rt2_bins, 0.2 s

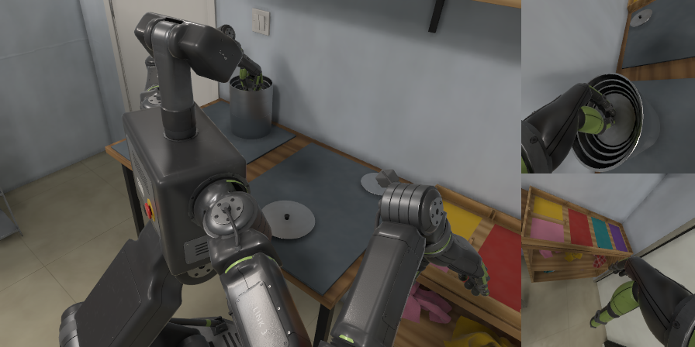R 311 -427 1071, 0 0 -100, 96 -29 0, 96, tips 15 -12 123, 21 106 124, 4 106 125, -13 107 122, -28 104 102. L 468 589 975, -4 4 -100, -84 53 5, 4, tips 14 -38 125, 23 -52 124, 6 -61 125, -10 -43 56, -22 -42 51. Base. Camera -167 -668 1611, 39 71 -59, 88 -47 2

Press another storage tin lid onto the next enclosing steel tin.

0 128 128 128 128 128 128 0 128 128 128 128 128 128 128 128 128 128 128 128 128 128 128 128 126 127 128 128 128 255 128 128 128 128 128 128 128 128 128 128 128 128 128 128 128 128 128 128
